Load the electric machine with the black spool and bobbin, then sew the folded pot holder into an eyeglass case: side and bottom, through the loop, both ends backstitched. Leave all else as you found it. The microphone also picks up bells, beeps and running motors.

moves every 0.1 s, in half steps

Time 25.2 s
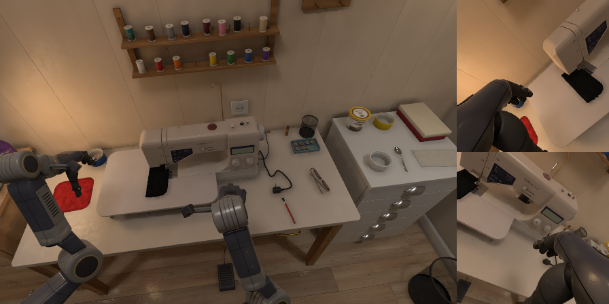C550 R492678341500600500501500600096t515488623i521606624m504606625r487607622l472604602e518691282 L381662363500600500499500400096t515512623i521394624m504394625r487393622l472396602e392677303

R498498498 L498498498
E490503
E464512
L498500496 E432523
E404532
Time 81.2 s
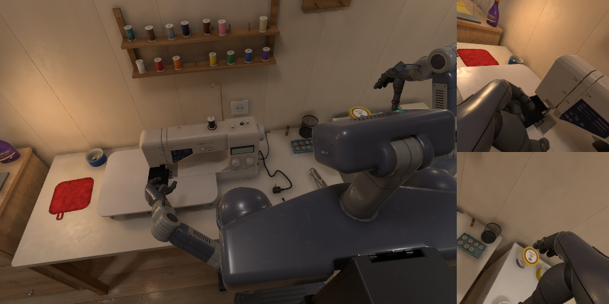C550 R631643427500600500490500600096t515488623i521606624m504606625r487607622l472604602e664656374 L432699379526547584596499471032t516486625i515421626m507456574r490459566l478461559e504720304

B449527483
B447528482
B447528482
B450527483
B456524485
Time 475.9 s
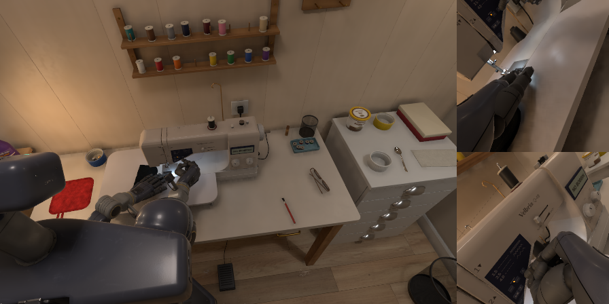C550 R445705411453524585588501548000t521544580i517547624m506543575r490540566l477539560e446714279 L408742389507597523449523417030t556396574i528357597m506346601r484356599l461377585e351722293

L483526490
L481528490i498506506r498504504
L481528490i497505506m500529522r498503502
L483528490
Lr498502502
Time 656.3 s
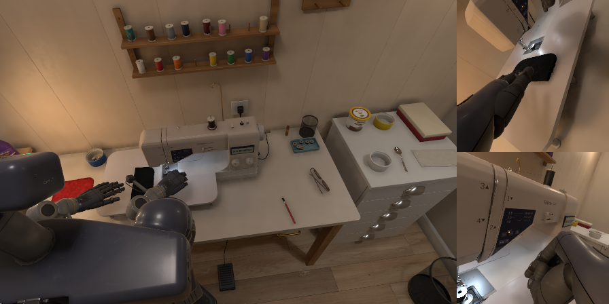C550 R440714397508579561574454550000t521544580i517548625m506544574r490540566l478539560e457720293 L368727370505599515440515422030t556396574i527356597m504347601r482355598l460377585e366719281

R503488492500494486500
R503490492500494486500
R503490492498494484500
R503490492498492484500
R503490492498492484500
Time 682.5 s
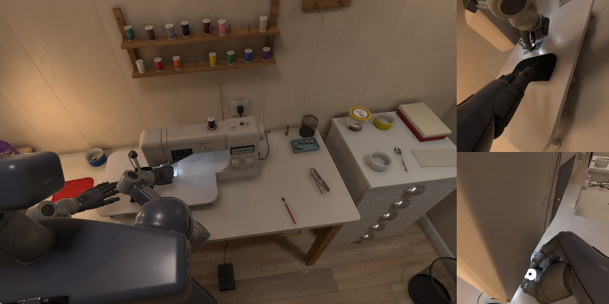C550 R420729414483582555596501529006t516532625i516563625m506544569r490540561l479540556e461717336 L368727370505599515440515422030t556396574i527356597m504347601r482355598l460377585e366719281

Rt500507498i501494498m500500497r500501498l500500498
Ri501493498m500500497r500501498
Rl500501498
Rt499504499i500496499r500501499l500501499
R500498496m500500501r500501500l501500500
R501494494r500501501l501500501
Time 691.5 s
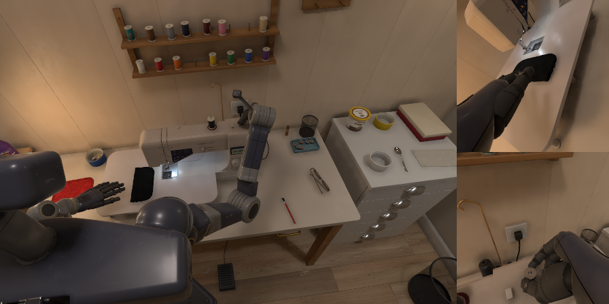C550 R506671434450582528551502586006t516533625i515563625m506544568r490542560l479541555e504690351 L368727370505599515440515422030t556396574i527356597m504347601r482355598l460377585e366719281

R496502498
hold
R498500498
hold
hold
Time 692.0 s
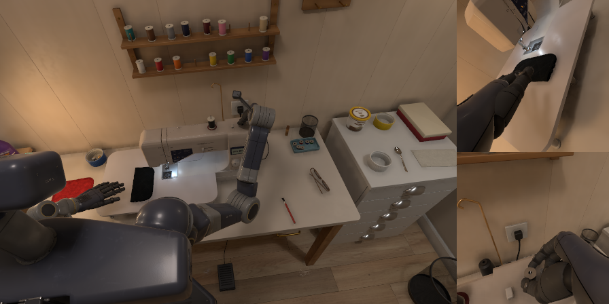C550 R506672435450582528551502586006t516533624i515563625m506544568r490542560l479541555e504691351 L368727370505599515440515422030t556396574i527356597m504347601r482355598l460377585e366719281

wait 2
R498500498
R498502498
hold
R498500498
R498500498
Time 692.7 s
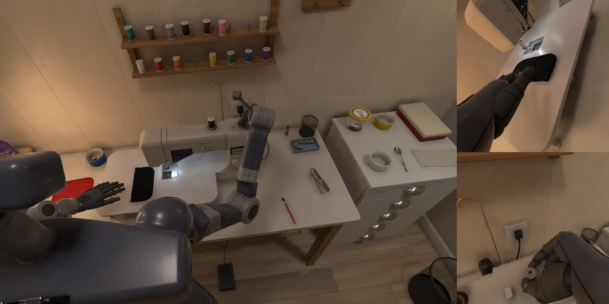C550 R506673435450582528551502586006t516533624i515563625m506544568r490542560l479541555e504691350 L368727370505599515440515422030t556396574i527356597m504347601r482355598l460377585e366719281

R498502498
hold
R498500498
R498502498
hold
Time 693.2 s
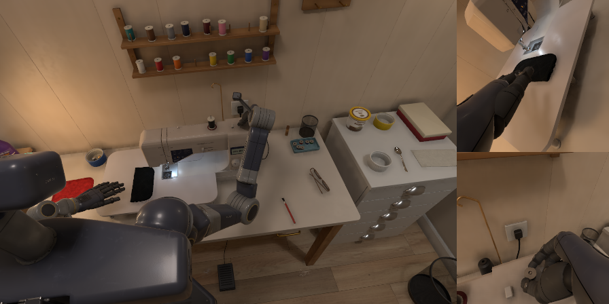C550 R506674435450582528551502586006t516533624i515563625m506544568r490542560l479541555e503692350 L368727370505599515440515422030t556396574i527356597m504347601r482355598l460377585e366719281

R498500496
R498500496
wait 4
R498500498
hold
R498502498
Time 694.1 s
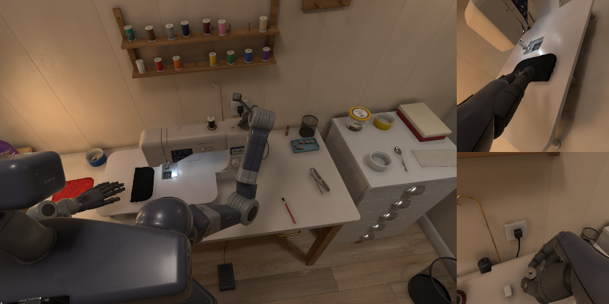C550 R506674434450582528551502586006t516533624i515563625m506544568r490542560l479541555e503692350 L368727370505599515440515422030t556396574i527356597m504347601r482355598l460377585e366719281

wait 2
R498502500i501494499
Rt499505498i501493498r500500499l500500499
Rt499507498i501493498m500501499
R496502498t500508498i501493498m500501498r500500498l500500498
Rt500506499i501494499m500500498
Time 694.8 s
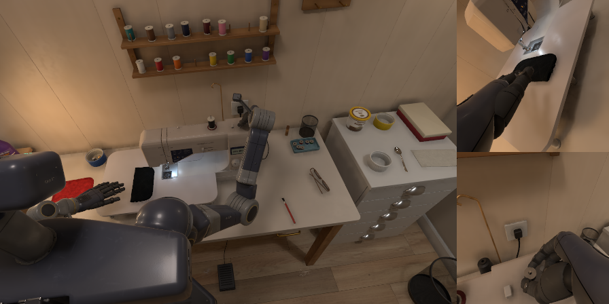C550 R506674435450582529552501586006t516533624i516562625m506544566r490542559l478541553e503692350 L368727370505599515440515422030t556396574i527356597m504347601r482355598l460377585e366719281

Rt500502500i500498500m500499500r500501500l500500501
Rt500499500i500501500m500499501r500500501
Rt500497500i500502500m500500502l500500501
Rt500496500i500503500
Rt500495500i500505500
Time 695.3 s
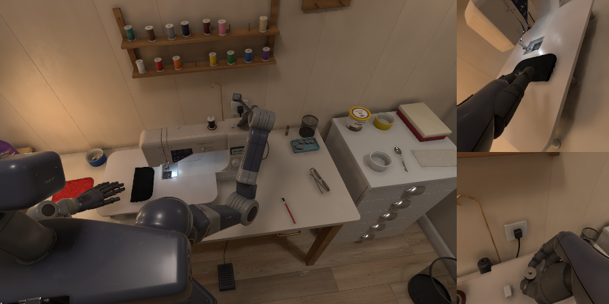C550 R506674435450582529552501586009t516530625i516564625m507544568r490542560l478541554e503692350 L368727370505599515440515422030t556396574i527356597m504347601r482355598l460377585e366719281

Rt499493500i499506500m500500502r500500502l501499502
Ri499507500m500499504l501499504
Rt498495499m500500505
Rt498496500i499505501m500499503r500500502l500499502
Rm500500502l500500502
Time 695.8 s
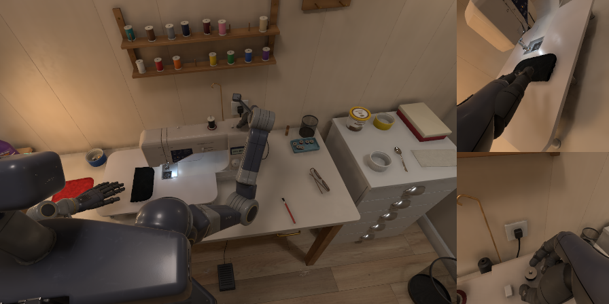C550 R506674434450582529551501586019t515523624i515570625m507543573r490542563l479539558e503693350 L368727370505599515440515422030t556396574i527356597m504347601r482355598l460377585e366719281

Rt499501500i499502500m500500502r500499504
Rt500507499i500496499m500501500r500499502l501500500
R498496498t501511498i501492498m500500497r500500497l500500497
R498490498r500500497l501500497
R498484498m500500497r500500497
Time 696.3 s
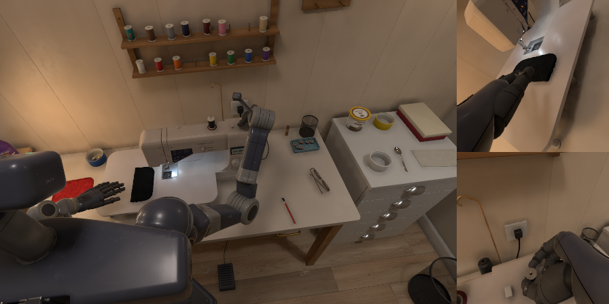C550 R506674435450582528551502586007t516532623i516564624m507543571r490541562l479539556e503692350 L368727370505599515440515422030t556396574i527356597m504347601r482355598l460377585e366719281

R498482498t499493502i499505502m500500502r500499503l500500502
R498482498t499492502r500499503l500500502
R498484498i499505501
Rt500498500i500501500m499500502r500500502l500500502
Ri500499500
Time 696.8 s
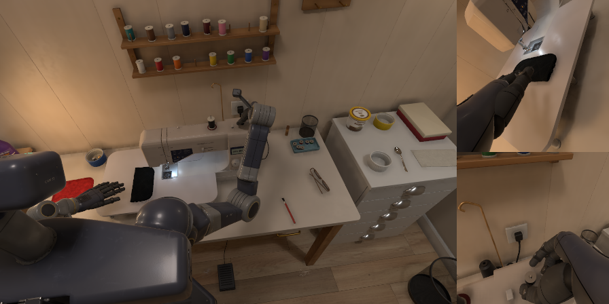C550 R506670435450582528551502586017t515524624i515570626m506543573r490540566l479539559e504690351 L368727370505599515440515422030t556396574i527356597m504347601r482355598l460377585e366719281

Rm500501501l500500501
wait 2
R494496497
R488496497
R486496498
R486498498
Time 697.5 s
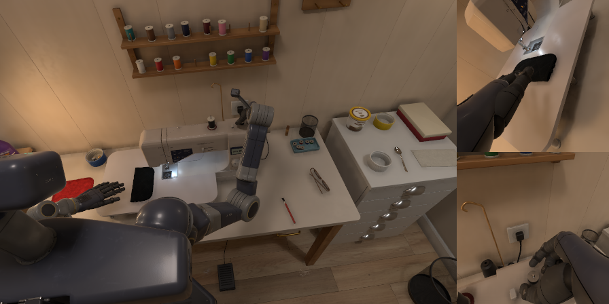C550 R505670435450582528552502586017t515525624i515569626m507544574r490540566l479539560e504690352 L368727370505599515440515422030t556396574i527356597m504347601r482355598l460377585e366719281

R486498498
R486498498
R486496498
R486496498
R488498499e502500498
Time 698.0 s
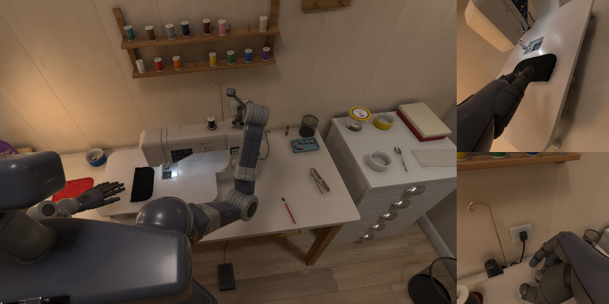C550 R501670435450582528551502586017t515525624i515569626m507544574r490540566l479539560e503690352 L368727370505599515440515422030t556396574i527356597m504347601r482355598l460377585e366719281

R488498499
R488496497500502500500
R486498496
R486498496
R488498497
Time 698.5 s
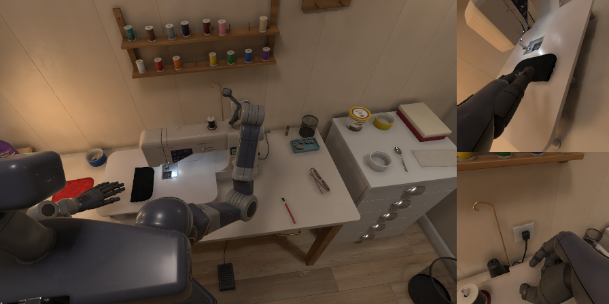C550 R499670435450582529552502585017t515525624i515569626m507544574r490540566l479539560e502691352 L368727370505599515440515422030t556396574i527356597m504347601r482355598l460377585e366719281

R488502497
R488504497
R492506499
R494508499
R494508497
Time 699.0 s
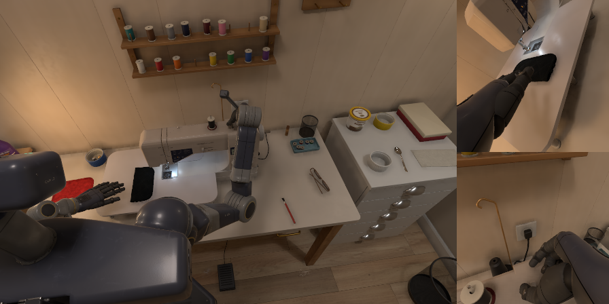C550 R496672435450582529552502585017t515525624i515569626m507544574r490540566l479539560e501692352 L368727370505599515440515422030t556396574i527356597m504347601r482355598l460377585e366719281

R494508497
R496510498
R498508498
R498504496
hold
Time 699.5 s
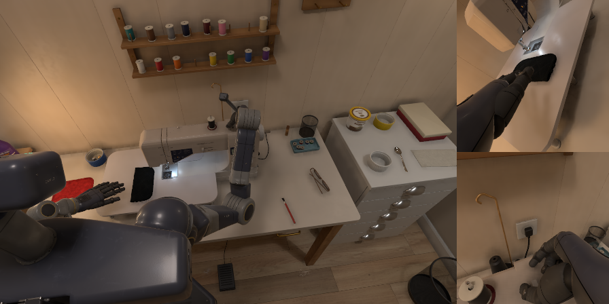C550 R496674435450582529552502585017t515525624i515569626m507544574r490540566l479539560e500694351 L368727370505599515440515422030t556396574i527356597m504347601r482355598l460377585e366719281

R498498498
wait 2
R500498498
R504498498
R504498498
R504498498
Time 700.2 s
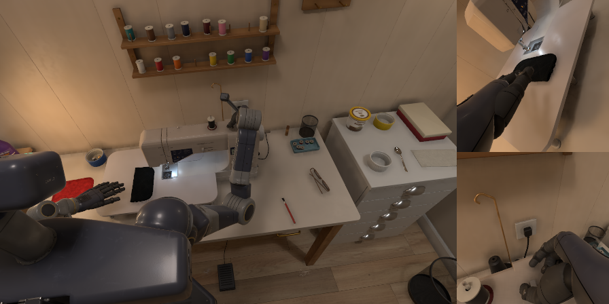C550 R496674435450582529552502585017t515525624i515569626m507544574r490540566l479539560e500694351 L368727370505599515440515422030t556396574i527356597m504347601r482355598l460377585e366719281

R504498498
R504496496
R506496497
R506498499
R506498499t499501500
